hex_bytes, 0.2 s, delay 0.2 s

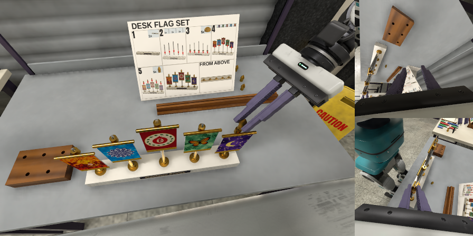R 155 321 211, -58 77 -29, -44 0 90, 17. L -472 289 243, 45 74 50, -75 0 66, 51. Base. Head -10 55. Camera 552, 0 82 57, 100 0 0

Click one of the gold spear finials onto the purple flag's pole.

7EB8077FE800800800FE48008008008008008009A5800800800800800
